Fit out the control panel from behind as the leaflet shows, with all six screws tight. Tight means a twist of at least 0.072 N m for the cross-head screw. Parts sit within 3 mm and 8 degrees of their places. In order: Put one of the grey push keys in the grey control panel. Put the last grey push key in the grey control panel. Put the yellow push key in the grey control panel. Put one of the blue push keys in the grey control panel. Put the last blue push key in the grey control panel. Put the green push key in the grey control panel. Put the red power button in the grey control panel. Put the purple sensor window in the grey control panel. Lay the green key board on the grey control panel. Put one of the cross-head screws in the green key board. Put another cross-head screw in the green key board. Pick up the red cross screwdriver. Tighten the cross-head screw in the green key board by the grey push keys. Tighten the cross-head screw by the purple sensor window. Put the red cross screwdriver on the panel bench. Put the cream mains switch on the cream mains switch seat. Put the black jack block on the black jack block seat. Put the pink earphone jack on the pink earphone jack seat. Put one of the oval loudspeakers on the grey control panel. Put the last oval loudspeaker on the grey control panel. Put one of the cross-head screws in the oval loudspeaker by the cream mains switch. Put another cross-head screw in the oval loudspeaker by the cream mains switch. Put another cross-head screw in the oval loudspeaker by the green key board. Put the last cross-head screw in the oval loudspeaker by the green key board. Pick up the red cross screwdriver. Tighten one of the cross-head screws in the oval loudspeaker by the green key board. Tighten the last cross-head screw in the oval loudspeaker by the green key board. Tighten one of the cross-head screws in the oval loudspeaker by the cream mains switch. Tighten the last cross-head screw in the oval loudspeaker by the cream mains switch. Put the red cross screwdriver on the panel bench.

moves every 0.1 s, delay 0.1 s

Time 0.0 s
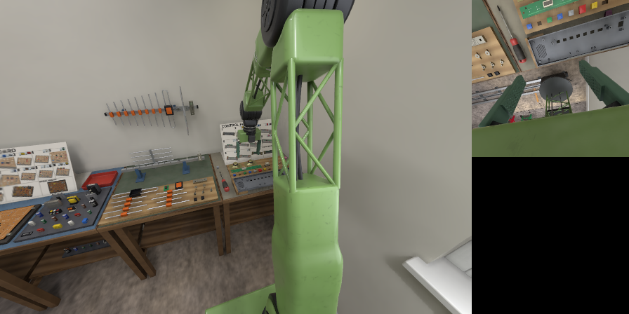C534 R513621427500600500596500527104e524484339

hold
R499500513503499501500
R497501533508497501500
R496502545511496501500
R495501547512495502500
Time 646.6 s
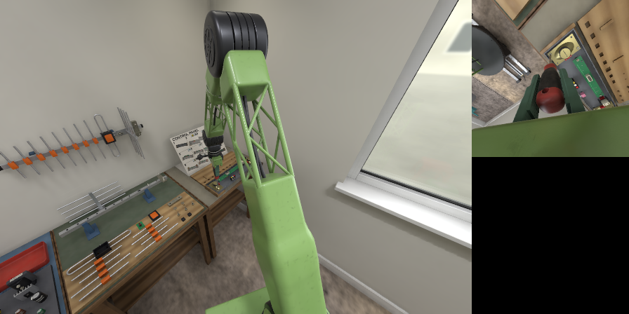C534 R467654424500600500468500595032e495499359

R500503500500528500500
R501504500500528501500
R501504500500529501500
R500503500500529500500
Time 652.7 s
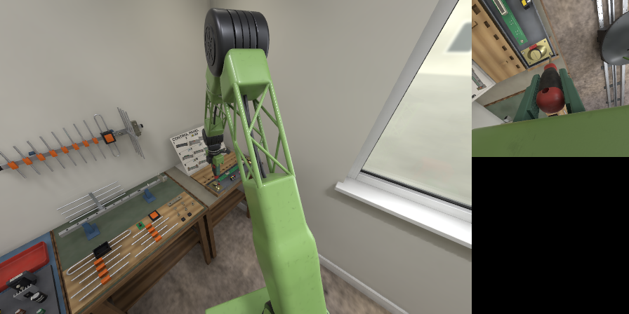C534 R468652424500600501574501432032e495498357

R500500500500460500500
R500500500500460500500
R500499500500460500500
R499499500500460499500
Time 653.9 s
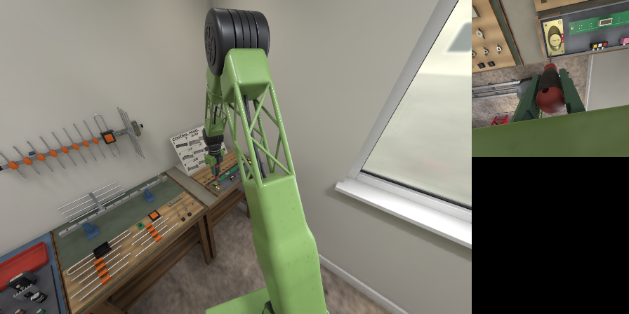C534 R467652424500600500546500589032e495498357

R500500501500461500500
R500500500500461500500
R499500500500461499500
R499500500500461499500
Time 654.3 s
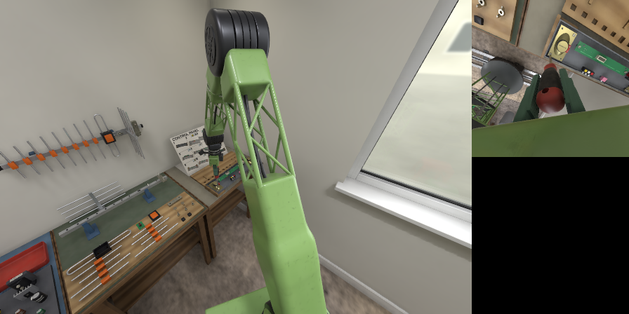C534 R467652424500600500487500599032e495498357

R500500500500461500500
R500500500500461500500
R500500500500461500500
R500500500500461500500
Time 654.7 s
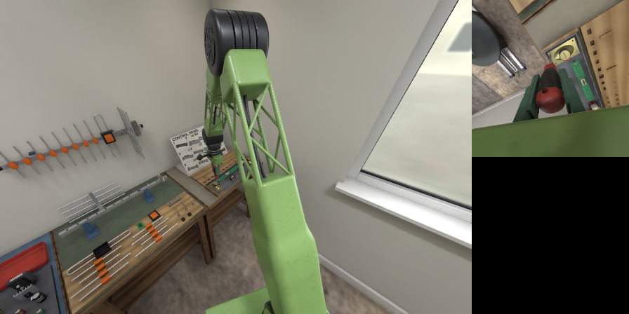C534 R467652424500600500433500574032e495498357

R500499500500461500500
R500499500500466500500
R500500500500481500500
hold
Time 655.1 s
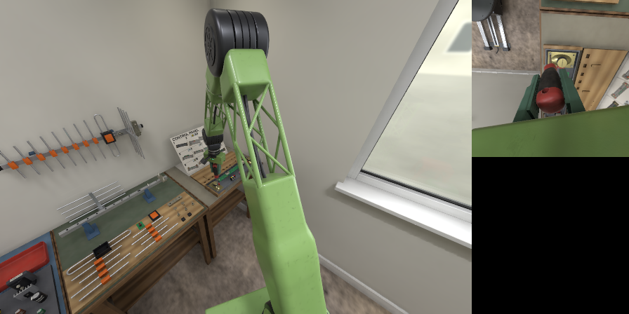C534 R467652424500600500407500536032e495498357

R500500500500499500500
hold
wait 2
R500501500
R500502500
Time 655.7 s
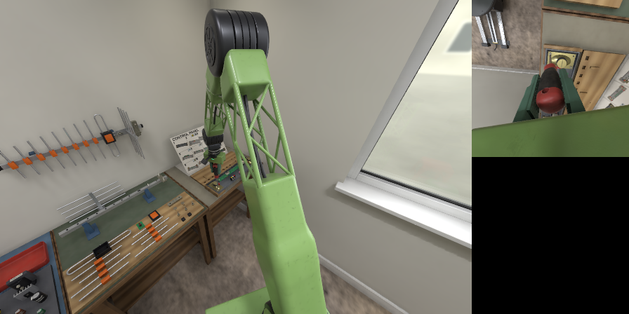C534 R467652424500600500406500535032e495498358

R500502500
R500502500
hold
R500502500
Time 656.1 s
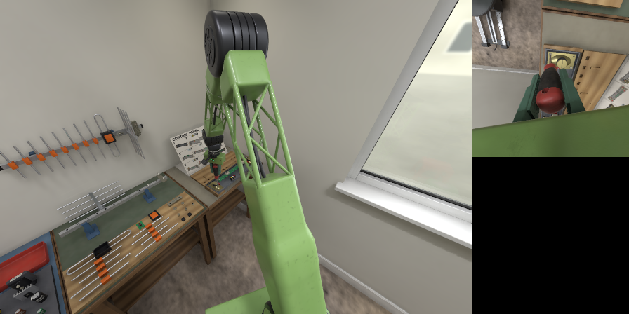C534 R467653424500600500406500535032e495499358

R500502500
R500502500
hold
hold
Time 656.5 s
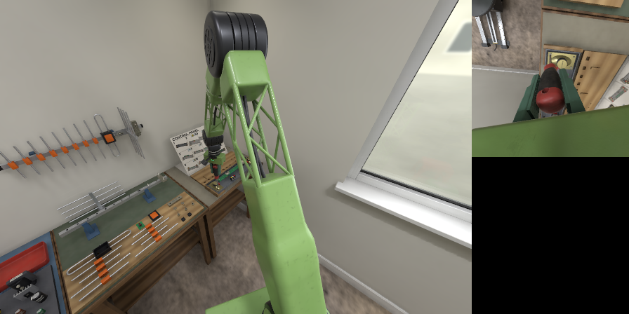C534 R467654424500600500406500535032e495499358

hold
R500502500
hold
R500503500
hold
R500503500500504500500
R500503500500514500500
R500504500500524500500
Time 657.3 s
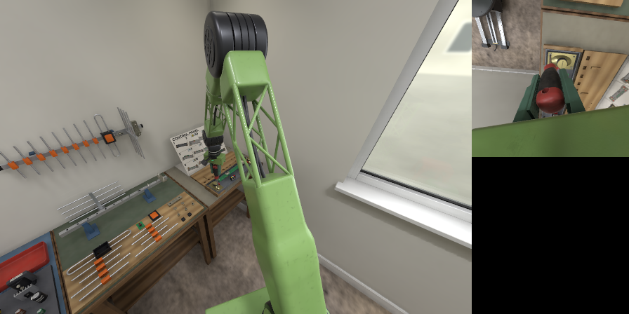C534 R467654424500600500407500537032e495499359

R500503500500528500500
R500503500500528500500
R500503500500528500500
R500504500500529500500
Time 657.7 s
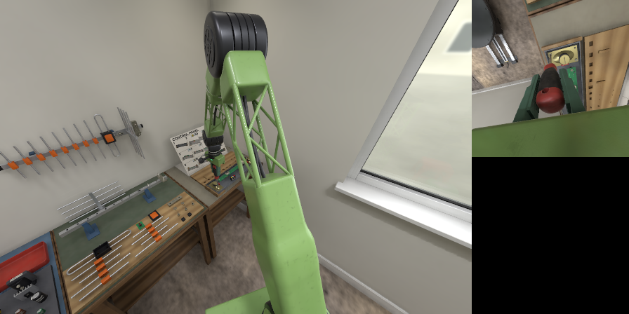C534 R467654424500600500432500573032e495499358

R500503500500529500500
R500503500500528500500
R500504500500528500500
R500503500500529500500
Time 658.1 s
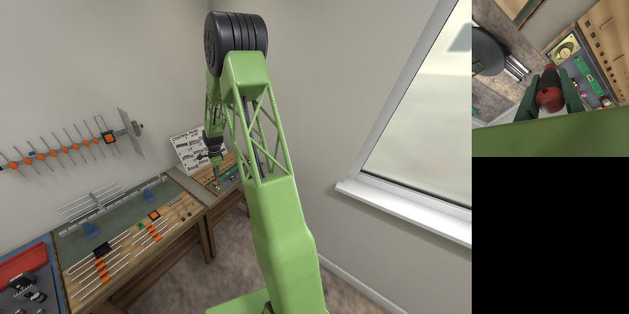C534 R467654424500600500469500595032e495499358

R500503500500529500500
R500504500500528500500
R500503500500528500500
R500503500500529500500
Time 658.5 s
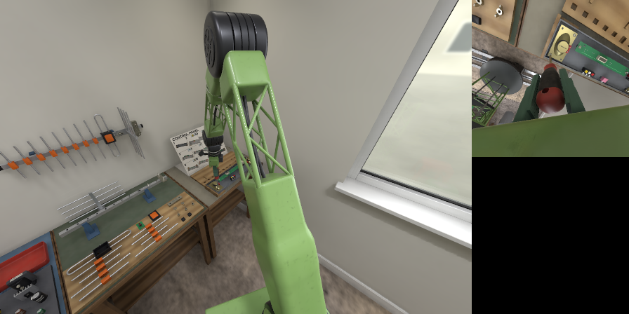C534 R467654424500600500507500600032e495499359

R500504500500529500500
R500503500500528500500
R500503500500528500500
R500504500500529500500
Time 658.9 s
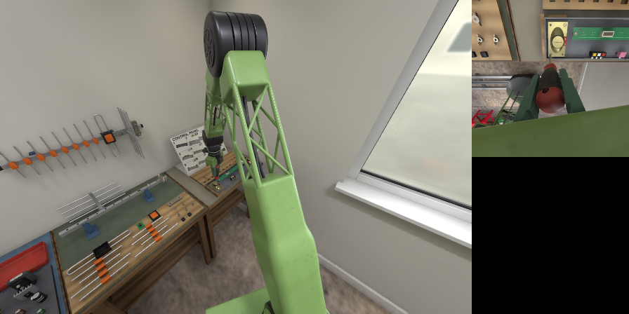C534 R467654424500600500553499585032e494499358

R500504500500529500500
R500503500500528500500
R501503499500528501500
R501503499500528501500
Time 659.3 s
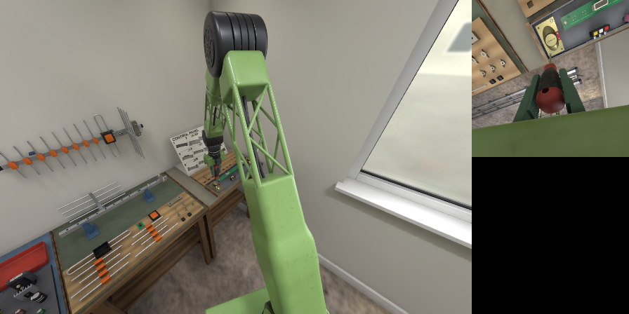C534 R467654424500600501584499554032e495499358

R500503501499529500500
R500504500499529500500
R500504499500528500500
R500503499500528500500
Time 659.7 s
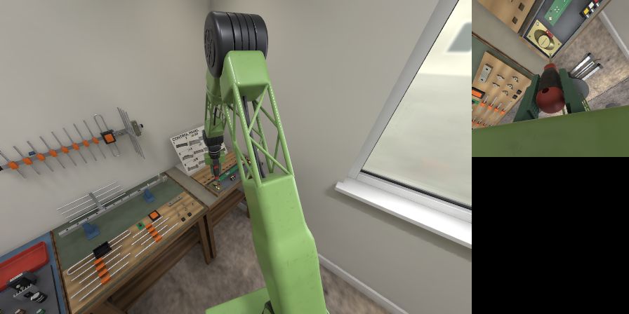C534 R468654424500600500598500519032e495499358

R500503500499529500500
R500504501499529500500
R500504501499528500500
R500503499500528500500
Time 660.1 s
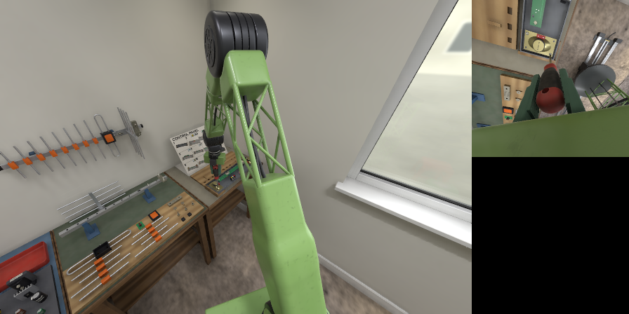C534 R468654424500600500596500471032e495499359

R500503500500529500500
R500503501499529500500
R500504499500528500500
R500504498501528500500
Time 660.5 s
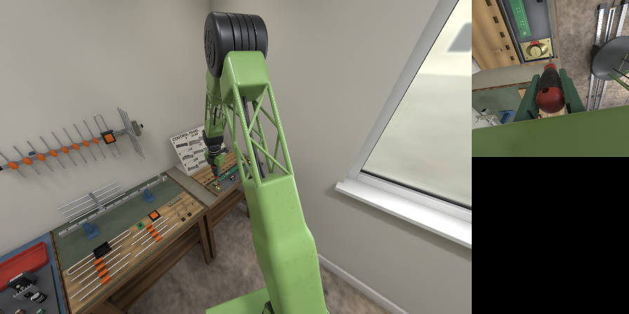C534 R468654424500600500574500433032e495499358

R500503501499529500500
R499503501499529500500
R500504500500528500500
R500503500500528500500
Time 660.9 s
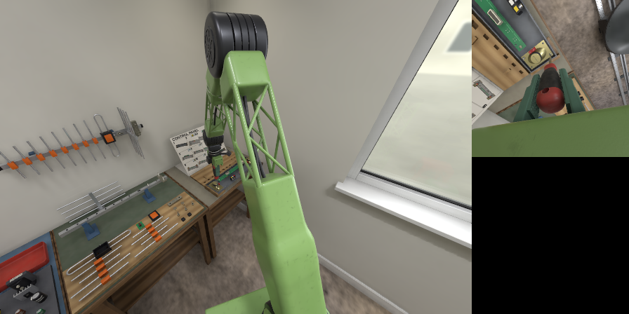C534 R467654424500600500539500408032e494499359

R501503500500529501500
R500504500500529500500
R500504500500528500500
R500503500500528500500
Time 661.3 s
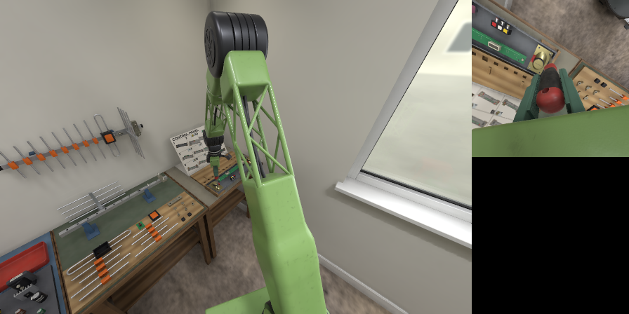C534 R468654424500600500497500400032e495499359

R500503500500529500500
R500502500500524500500
R500499499
R500499500500501500500
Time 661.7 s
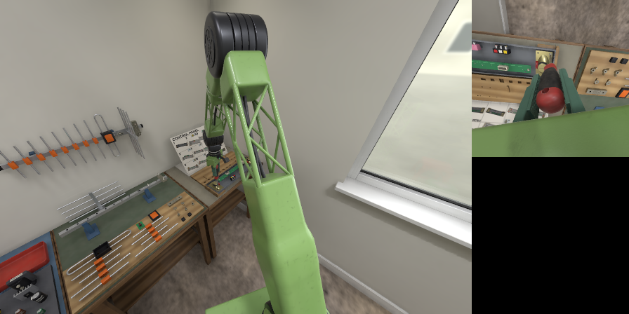C534 R468654424500600500461500408032e495499358

R500499500500497500500
R500499500500496500500
R500498499
R500498500
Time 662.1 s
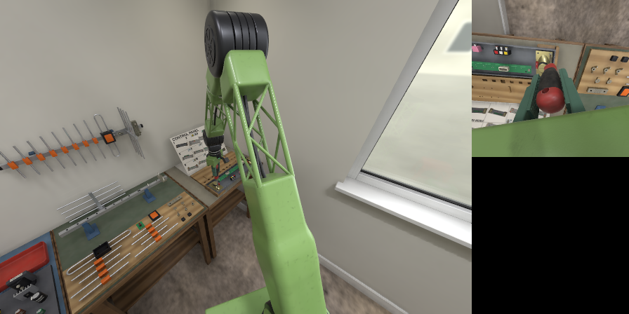C534 R468653424500600501465500406032e495499358

R500498500
R500498500
hold
R500499500
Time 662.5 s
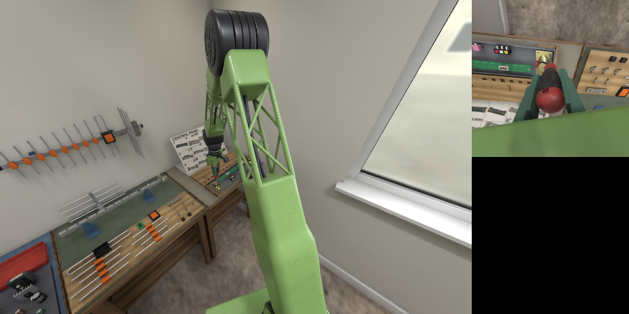C534 R468653424500600500465500406032e495498358

hold
hold
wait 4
R500500500500495500500
R500500500500480500500
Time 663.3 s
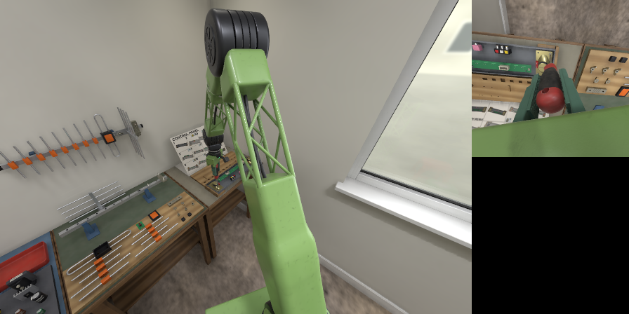C534 R468652424500600500466500406032e495498357

R500500500500466500500
R500500500500461500500
R500500500500461500500
R501500500500461500500
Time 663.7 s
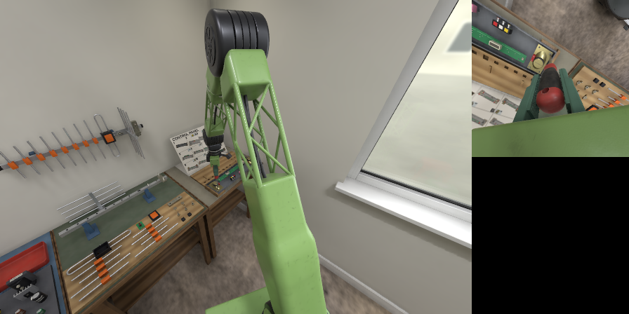C534 R468652424500600500516501401032e495498358

R501500500500461500500
R500499500500461500500
R498499500500461499500
R498500500500460499500
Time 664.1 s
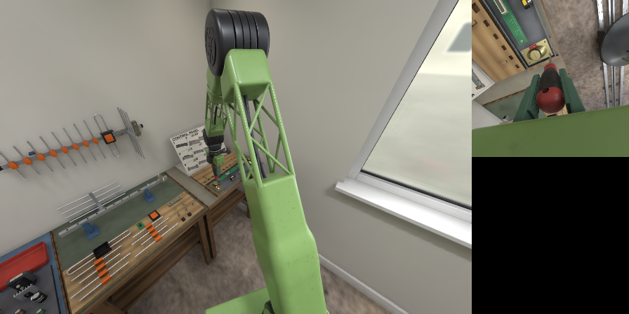C534 R468652424500600500569500428032e495498358

R500500500500460500500
R501500500500461500500
R500500500500461500500
R500500500500461500500
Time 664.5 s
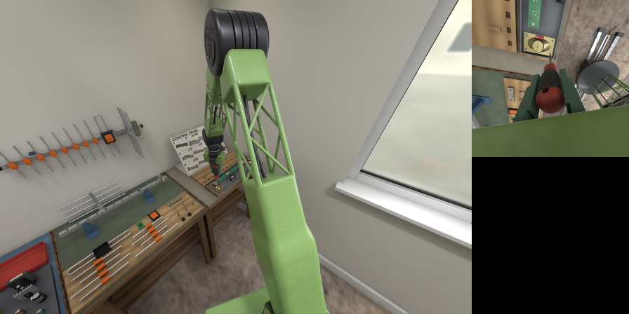C534 R467653424500600500599500489032e495498358

R501499500500461500500
R500499500500461500500
R500500500500460500500
R500500500500460500500
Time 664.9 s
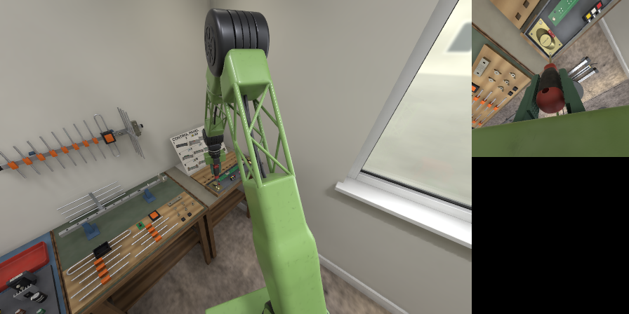C534 R468652424500600500588500548032e495498357

R500500500500461500500
R499500500500461499500
R499500500500461499500
R500500500500466500500
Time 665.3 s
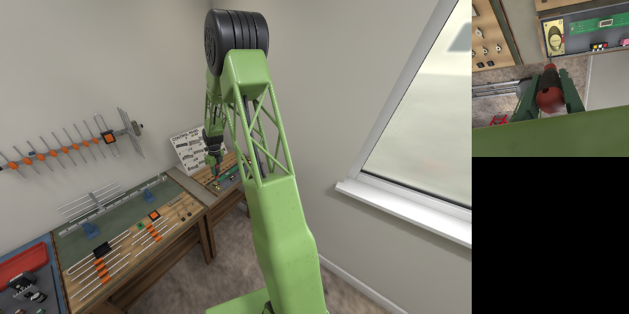C534 R467652424500600500545500589032e495498358

R500499500500481500500
R500499500500494500500
hold
hold
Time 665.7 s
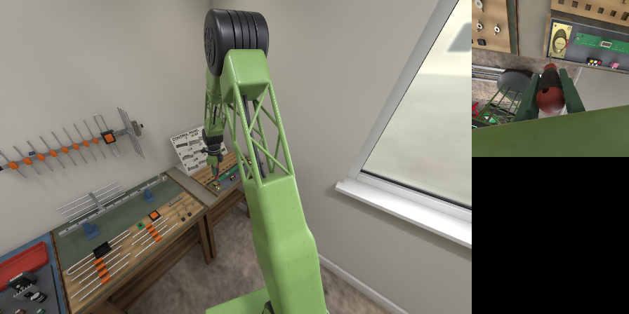C534 R467652424500600500528500596032e495498357

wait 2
R500501500
hold
R500502500
R500502500
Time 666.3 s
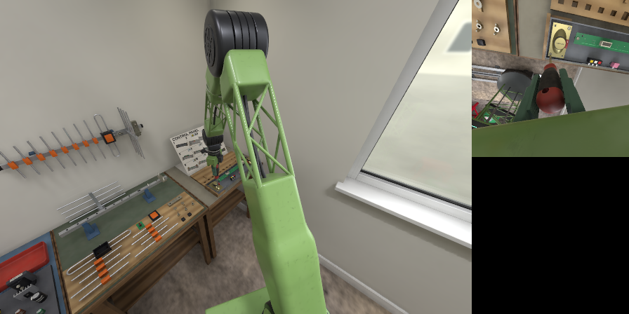C534 R467653424500600500529500596032e495499358

R500502500
R500502500
hold
R500502500
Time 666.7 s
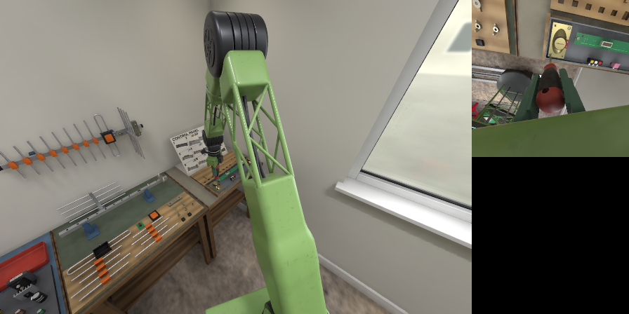C534 R467654424500600500529500596032e495499358

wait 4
R500502500
R500503500
hold
hold
R500503500500508500500
R500503500500519500500
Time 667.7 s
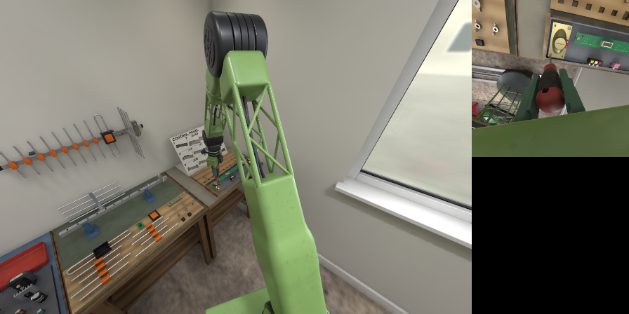C534 R467654424500600500530500595032e495499359

R500503500500524500500
R500504500500526500500
R500503500500527500500
R500503500500526500500
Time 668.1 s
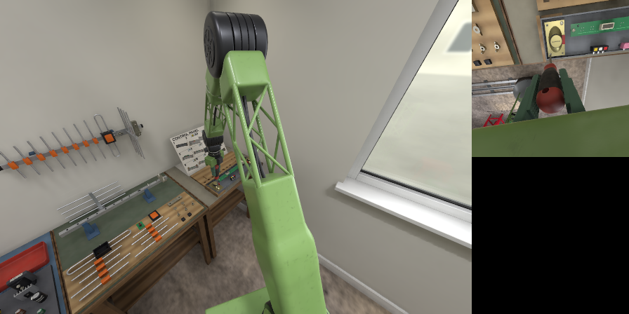C534 R467654424500600500563500578032e494499359

R500503500500526500500
R500504500500526500500
R500503500500526500500
R500503500500527500500
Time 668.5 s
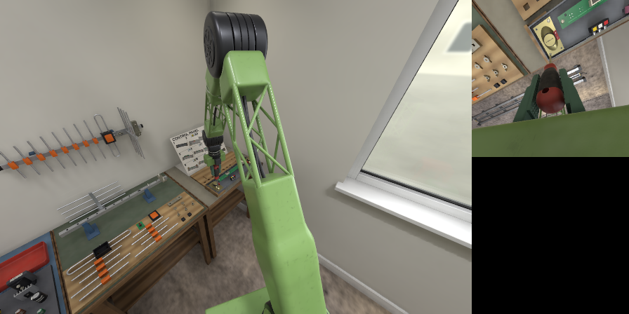C534 R467654424500600500585500552032e494499359

R500503500500527500500
R500504500500526500500
R500503500500526500500
R500503500500526500500
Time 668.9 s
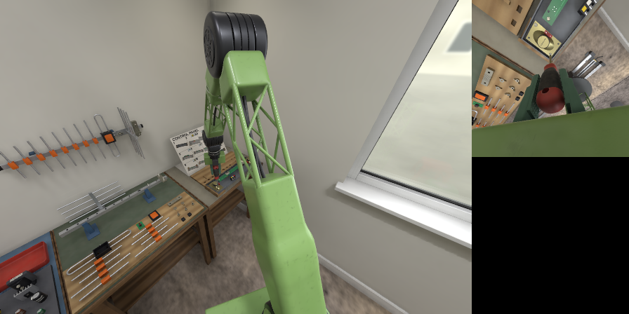C534 R467654424500600501600500509032e494499359

R501503500500526501500
R501504500500526501500
R500504500500527500500
R499503501499527499500
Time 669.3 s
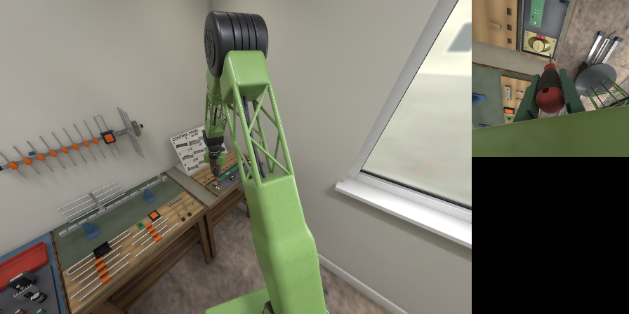C534 R468654424499600501597501475032e495499359

R500503501499526500500
R501503500500526501500
R500503499501526500500
R499504500500526499500
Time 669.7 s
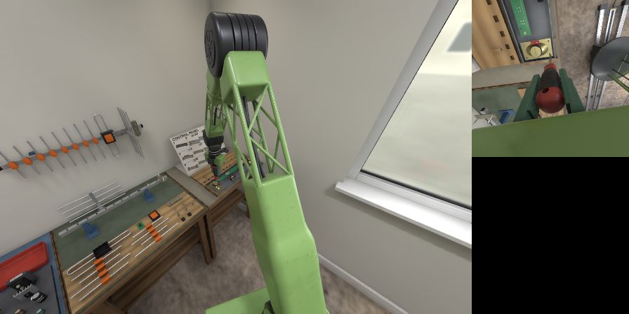C534 R468654424499600500579501439032e495499359

R500504500500527500500
R501503500500527501500
R500503500500526500500
R500504500500526500500
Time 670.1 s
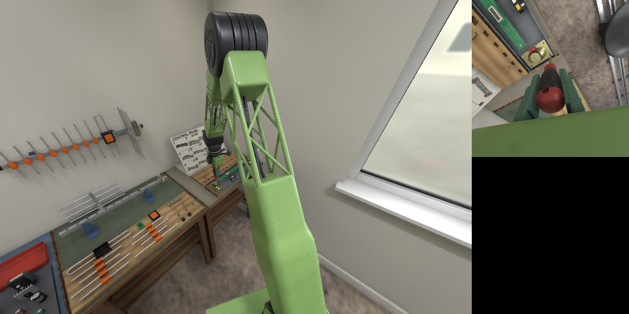C534 R468654424500600500544500410032e495499359

R500504500500526500500
R500503500500526500500
R500503500500526500500
R500503500500527500500
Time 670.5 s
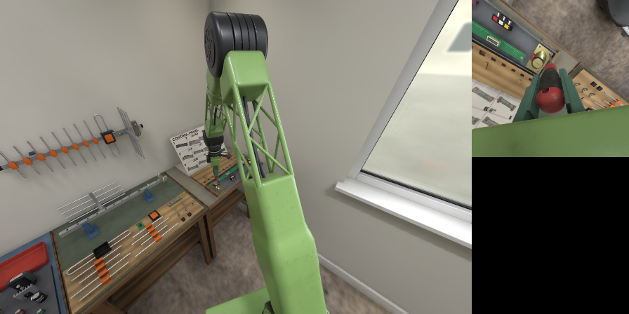C534 R468654424500600500506500400032e495499359

R500504500500527500500
R500503500500526500500
R500500500500517500500
R500498499500504500500
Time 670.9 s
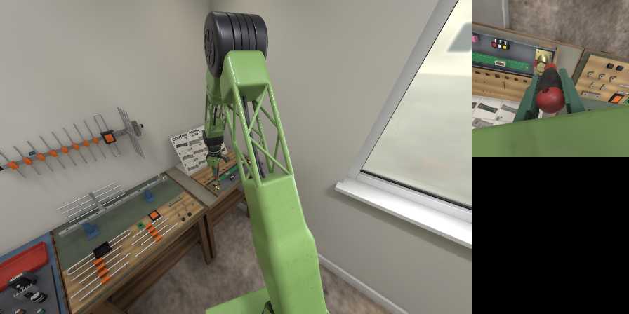C534 R468654424500600500468500405032e495499359

R500498500500497500500
R500498500500496500500
R500500500500497500500
R500498499
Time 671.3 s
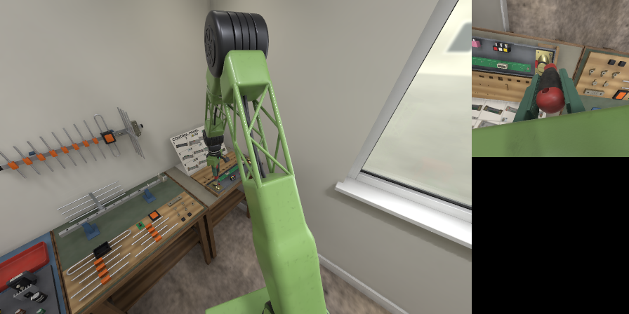C534 R468653424500600500471500404032e495499358

R500497500
R500498500
hold
R500499500
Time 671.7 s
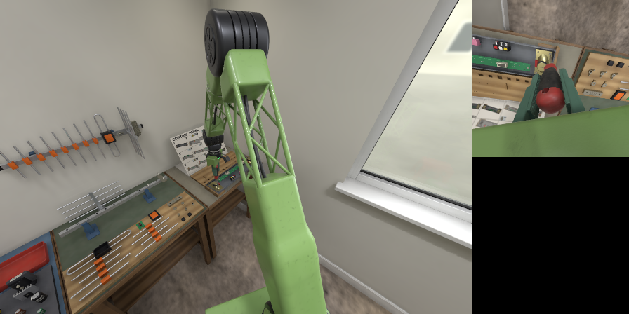C534 R468653424500600501472501404032e495498357

hold
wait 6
R500500500500488500500
R500500500500471500500
R501500500500463500500
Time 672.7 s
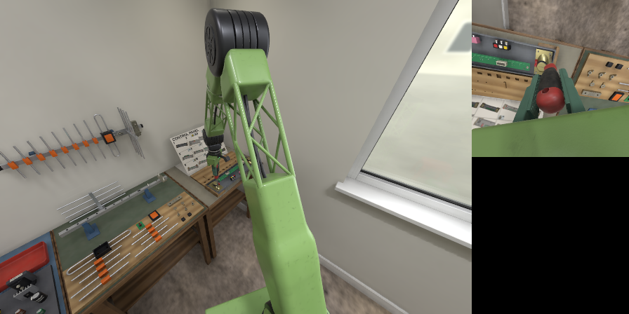C534 R468652424500600501485501401032e495498357

R501499500500461500500
R500499500500461500500
R498500500500461499500
R499500500500461499500
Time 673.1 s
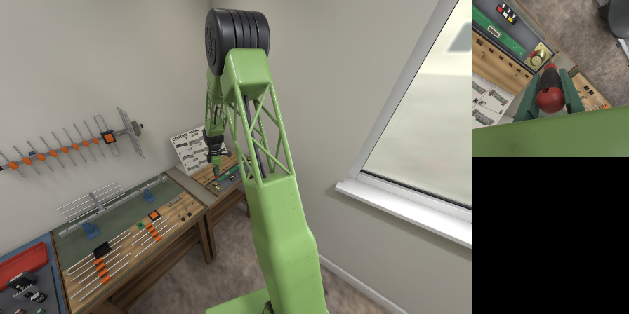C534 R468652424500600501544501410032e495498357

R500500500500460500500
R501500500500460500500
R500500500500461500500
R500500500500461500500
